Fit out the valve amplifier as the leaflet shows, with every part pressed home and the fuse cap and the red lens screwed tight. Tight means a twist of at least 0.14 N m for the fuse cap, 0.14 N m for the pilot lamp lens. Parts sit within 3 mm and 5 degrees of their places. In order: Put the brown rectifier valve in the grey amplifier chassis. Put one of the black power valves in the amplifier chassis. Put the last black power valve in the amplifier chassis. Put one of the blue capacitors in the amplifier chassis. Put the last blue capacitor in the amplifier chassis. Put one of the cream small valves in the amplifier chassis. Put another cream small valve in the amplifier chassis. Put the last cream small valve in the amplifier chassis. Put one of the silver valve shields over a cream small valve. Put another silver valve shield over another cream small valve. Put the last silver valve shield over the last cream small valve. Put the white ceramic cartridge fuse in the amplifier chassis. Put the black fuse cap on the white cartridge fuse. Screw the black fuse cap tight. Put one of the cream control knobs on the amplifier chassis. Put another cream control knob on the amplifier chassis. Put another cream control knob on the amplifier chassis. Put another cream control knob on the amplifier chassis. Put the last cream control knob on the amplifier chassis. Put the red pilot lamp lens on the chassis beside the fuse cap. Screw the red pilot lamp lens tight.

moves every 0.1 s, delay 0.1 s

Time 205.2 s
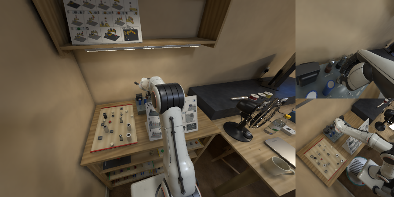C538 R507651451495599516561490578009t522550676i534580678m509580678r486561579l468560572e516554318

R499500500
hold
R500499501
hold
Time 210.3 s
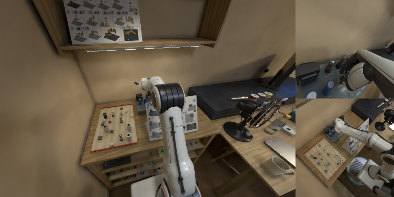C538 R505651452495599516561490578009t522549677i535579677m509579677r486561579l468560572e514554319

R500501500
R501500501
hold
R502499500
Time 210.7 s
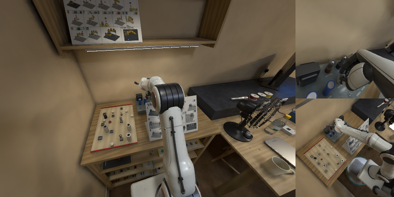C538 R507651452495599516561490578009t522549677i535579677m509579677r486561579l468560572e516554319

R502499499
R502500499500500500500
R502501499
R501502499
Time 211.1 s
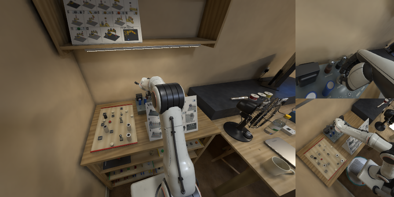C538 R507651452495599516561490578009t522549677i535579677m509579677r486561579l468560572e516554318

hold
R500503499
R501502499
R501501499
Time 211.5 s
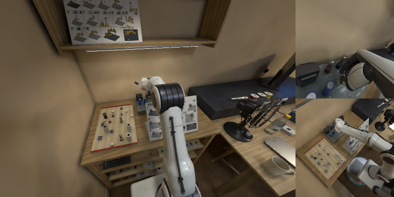C538 R505651453495599516561490578008t522549677i535579677m508579677r486561579l468560572e514554320

R501501498
R500501498t506530489i494479491m500491497
R500500499
R501500499
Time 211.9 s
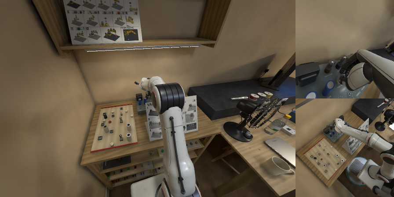C538 R507651452495599516561490578009t522549677i535579677m509579678r486561579l468560572e516554318

R501499499
R500499499
R499500499
R499501499
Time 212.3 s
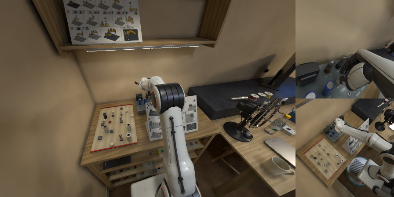C538 R507651452495599516561490578009t522549677i534580677m509579678r486561579l468560572e516554318

R500502499
R500503499
hold
R501503498
R501502498
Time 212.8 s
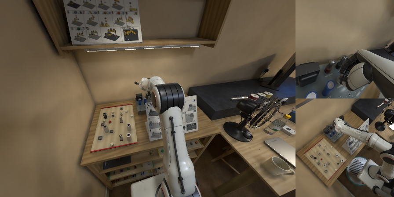C538 R505651453495599516561490578009t522549677i534580677m509579678r486561579l468560572e514554320

R500501499
R500501499
R501500499
R500500498
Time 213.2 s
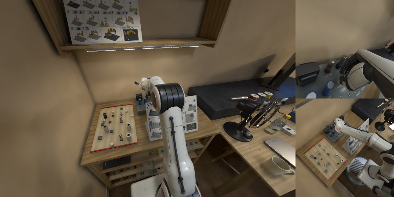C538 R507651452495599516561490578009t522549677i534580677m509579678r486561579l468560572e516554318

R500500499
R500499499
hold
R500501500
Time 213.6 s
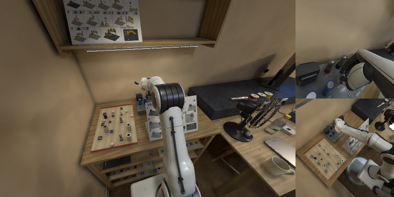C538 R507651451495599516561490578009t522549677i534580677m509579678r486561579l468560572e516554318

R500502500
hold
R501503499
R501502499
R500501499
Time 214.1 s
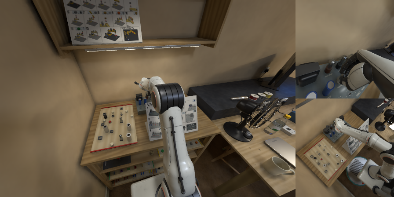C538 R505651453495599516561490578009t522549677i534580677m509579678r486561579l468560572e514554320

hold
R501501499
R501500500
R501500500
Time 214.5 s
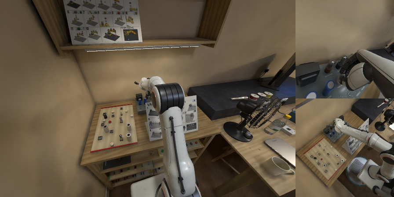C538 R507651452495599516561490578009t522549677i534580677m509579678r486561579l468560572e516554319

R501499499
hold
R502500500
R501501500
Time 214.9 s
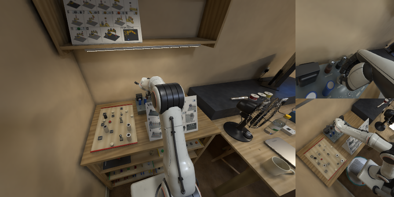C538 R507651452495599516561490578009t522549677i534580677m509579678r486561579l468560572e516554318

R501502499
hold
R500503499
R500502499
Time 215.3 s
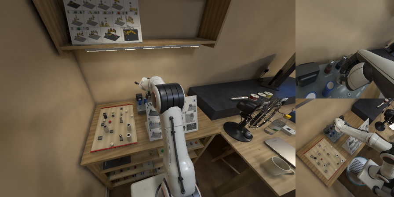C538 R506651453495599516561490578009t523549677i534580677m509579678r486561579l468560572e514554320

R501501499
hold
hold
hold
R501499498
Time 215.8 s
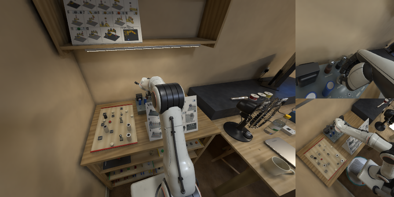C538 R507651452495599516561490578009t523549677i534580677m509579678r486561579l468560572e516554319

R501498498
R501497499499500499500
R501497499498500498500
hold
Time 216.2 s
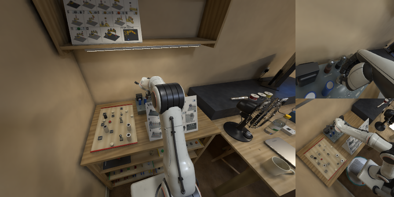C538 R507650452496599515561491578009t523549677i534580677m509579678r486561579l468560572e516554318

R501499498499500499500
hold
hold
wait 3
R501499499500501501500
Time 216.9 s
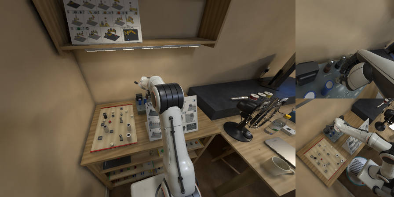C538 R508650451498599513561491579009t523549677i534580677m509579678r486561579l468560572e515554319

R500499499499502501500
R500500500499502500500
R499500500499503500500
hold
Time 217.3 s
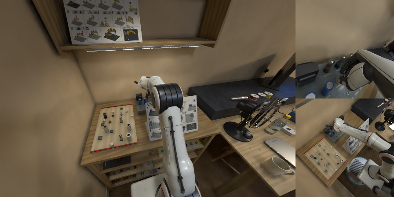C538 R507650451497599512563492577009t523549677i534580677m509579678r486561579l468560572e515555320

R500499499t504530489m499491495
R501500499
R500501500
R500501500
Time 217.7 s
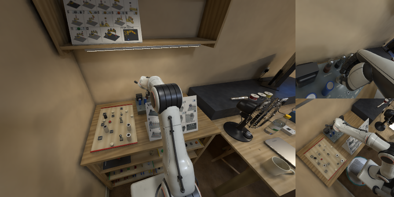C538 R507651451497599512564493576009t522549677i534580677m508579678r486561579l468560572e515555320

R500501499
hold
R501502499
hold
R500499499
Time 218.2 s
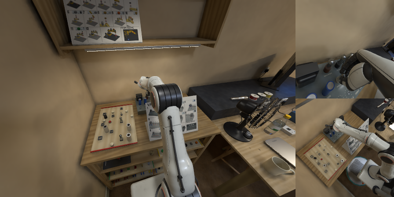C538 R506651453497599512564493576009t522549677i534580677m508579678r486561579l468560572e513556321

hold
hold
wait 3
R501499499
R501500499
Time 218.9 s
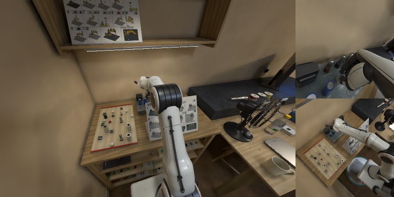C538 R507651451497599512564493576009t522549677i534580677m508579678r486561579l468560572e515556320

R501502499
R501504499
hold
R500504499
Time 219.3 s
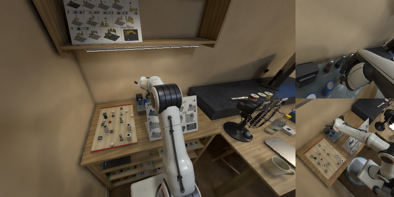C538 R506652453497599512565493576009t522549677i534580677m508579678r486561579l468560572e513556322

hold
R501502499
R500500499
hold
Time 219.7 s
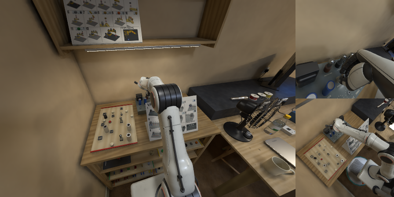C538 R506652453497599512565493576009t522549677i534580677m508579677r486561579l468560572e513556322

R500502499
hold
R500503499
R500504499
hold
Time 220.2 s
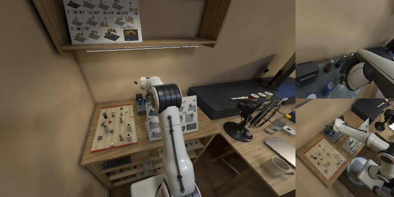C538 R506652453497599512565493576009t522549677i534580677m508579677r486561579l468560572e513556322

R501502500
R501501499
R501502498t504529489i495478490m500492496
hold
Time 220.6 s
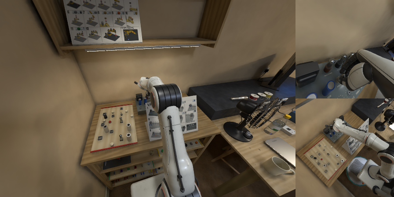C538 R507652452497599512565493576009t522549677i534580677m508579677r486561579l468560572e515556321

R501503499
hold
R501504499
R501505499
R501507499499501500500
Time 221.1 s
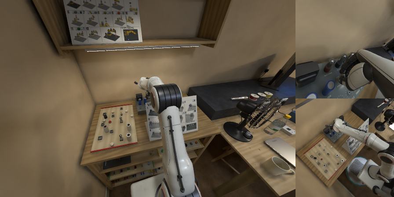C538 R506652453497599512565493576008t522549677i535579677m508579677r486561579l468560572e513556322

R501507499499501501500
R501508498
R501508498499500501500
R500508499
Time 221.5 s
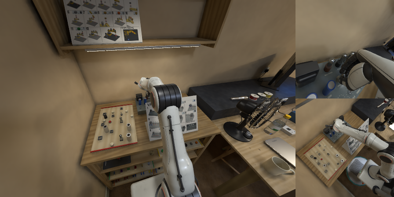C538 R506654453497599511565494575008t522549676i535579677m508579677r486561579l468560572e513556323

R500508499
R500510498499500500500
R501510498
R501511498498501501500t503532488i496486495m500487494
hold
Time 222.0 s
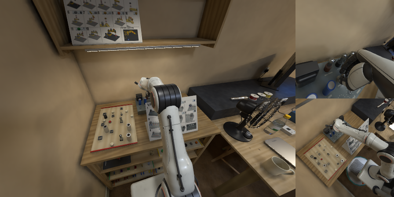C538 R508655452496599511565494576008t522549676i535579677m508579677r486561579l468560572e516558323

R500512498
R500500500500500500500
hold
hold
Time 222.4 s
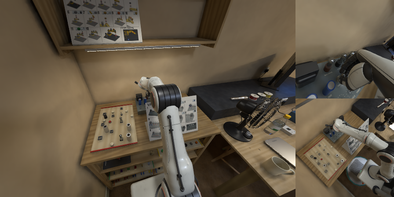C538 R509654453496599510566495575009t523550676i535580678m509580678r486561579l468560572e516557324

hold
hold
hold
R500500500
R500499500
R500498500
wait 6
R500497499
hold
R500497500
R500496500
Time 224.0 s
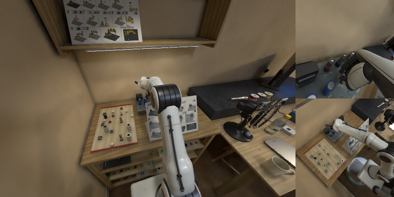C538 R508653451496599510566495575009t523550676i535581678m509580678r486561579l468560572e515557322

hold
Ri495484494m499485492
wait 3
R500499499500500500500
hold
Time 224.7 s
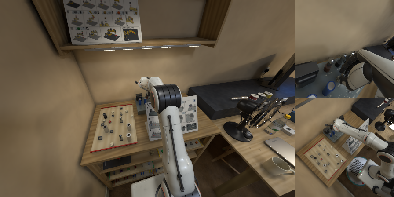C538 R508653451496599510566495575009t523550676i534581678m509580678r486561579l468560572e515557322

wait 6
Rt501522493i497488496m499489495
Rt500506498i499497499m500497499
Rt500499500i500501500m500501500
Rt500499500i500502500m500502500
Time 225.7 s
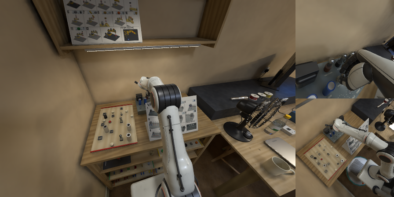C538 R506653453496599510566495575010t522550677i534581678m509580678r486561579l468560572e513557323

Rt500499500i500502500m500502500
Rt500498500i500502500m500503500
Rt500494500i500506500m500508500r500499502l500499502
Rt500492500i499508500m500511500r500498506l500499504
Rt499496500i499506500m500507500r500498505l501498506
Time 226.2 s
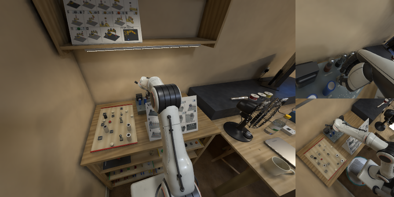C538 R507653452496599510566495575016t522547677i535585678m509583678r486561579l468560572e515557322

Rr500498509l502497508
Rr500500506l501498505
Rm500499500r500501505
R501497499r500500503l500500502
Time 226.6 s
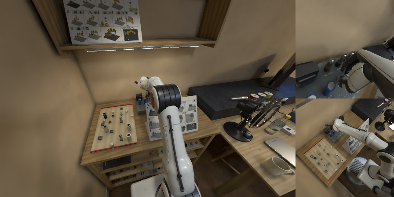C538 R507653452496599510566495575029t521541677i534591678m509592678r486558589l469556581e515557322

R501491499l501500502
R500483499r500499502l501500502
R500473499r500499502l501500502
R500469500l500499502
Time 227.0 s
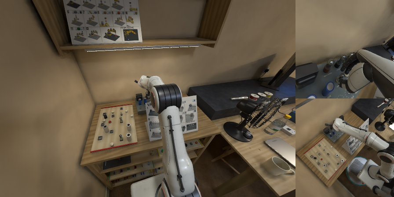C538 R508651452496599510566495575029t521541677i534591678m509591678r486558592l470556583e515556321

R501474500
R501483499
R500492499
R500497499
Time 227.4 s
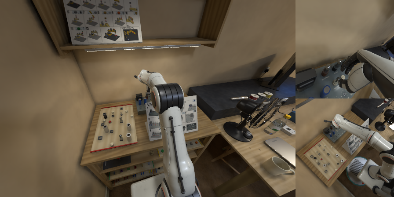C538 R508639452496599510566495575029t521541677i534591678m509591678r486557594l470555585e515554319

hold
hold
R498498497501498501500t500497500i500502500m500503500
R494498494501496501500t500496500i500504500m500504500
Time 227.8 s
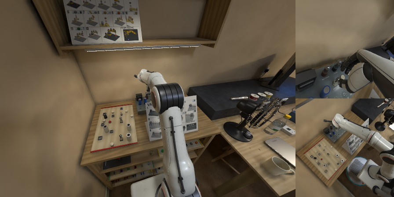C538 R507639452496599510566495575029t521541677i534592678m509591678r486557594l470555585e515554319

R488497488501493500500
R483496484501490500500
R478495479502487500500
R476495477502486500500
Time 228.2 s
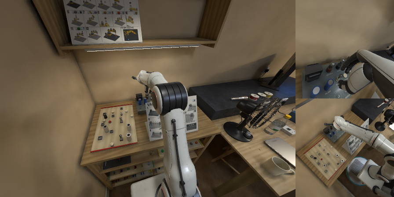C538 R501638446494599511556494583036t521538677i534595678m509595678r486557594l470555585e516550313

R475495476502485500500
R474495475501485500500
R474497473501486501500
R473499470500486501500
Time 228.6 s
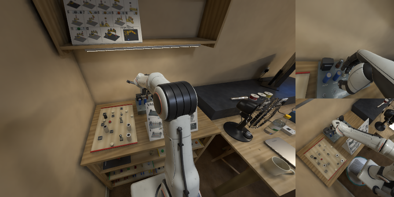C538 R490636436493599513536491593036t521537677i534595678m509595678r486557594l470555585e516544303

R472500467500486501500
R472500466500486501500
R472501465499486501500
R473502465499486501500
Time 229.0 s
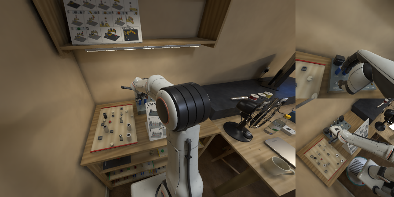C538 R478636424490599512519490598036t521537677i534595678m509595678r486557594l470555585e518540293

R472502465499486501500
R472502465499487501500
R471501465499486501500
R472501465498486501500
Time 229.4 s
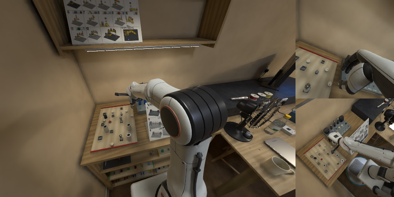C538 R464638407488599510496490599037t521537677i534595678m509595678r486557594l470555585e519538284

R471501465498486501500
R471502464499486501500
R473502464499486501500
R477503464499486500500
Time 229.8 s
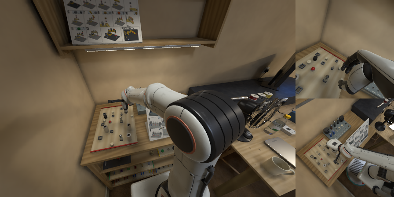C538 R453638394486599507478490597037t521537677i534595678m509595678r486557594l470555585e521536277

R485505461499485501500
R493508459499485501500
R499509459499485501500
R501510459498485501500
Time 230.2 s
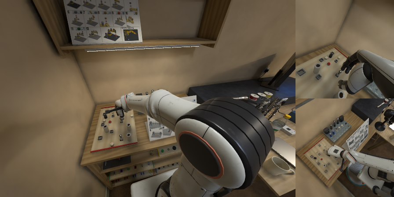C538 R448642377486599504455490589037t521537677i534595679m509595678r486557594l470555585e526536272

R502511458498485501500
R502512459498486501500
R503515466498489501500
R502518474498492501500
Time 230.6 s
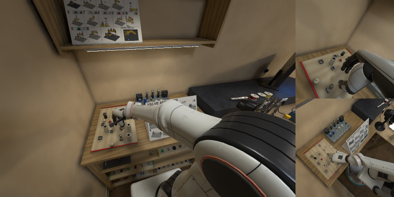C538 R449647360485599500438490578037t521537677i534595679m509595678r486557594l470555585e532536264

R502517484
R502513492499499500500
hold
R501501499
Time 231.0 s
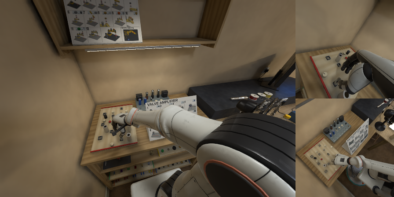C538 R449653354485599499434491575037t521537677i534595679m509595678r486557594l470555585e532536263

R501500500
hold
hold
hold
R501501500
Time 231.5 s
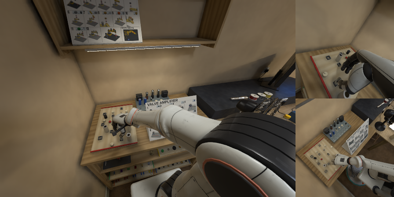C538 R449654353485599499434491575037t521537677i534595679m509595678r486557594l470555585e532536263

R501503500
R501507500
R501510500
R501514500
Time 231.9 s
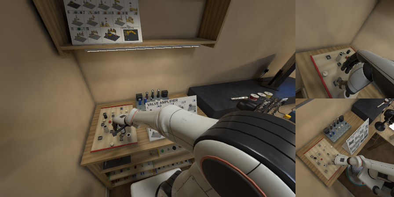C538 R449655354485599498434491575037t521537677i534595679m509595678r486557594l470555585e531536264

R501516500
R501515499
R501511500
R501507500
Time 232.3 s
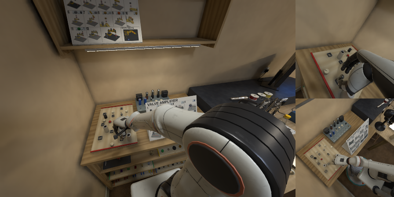C538 R450662353485599498434492575037t521537677i534595678m509595678r486557594l470555585e528536269

R501504500
hold
hold
hold
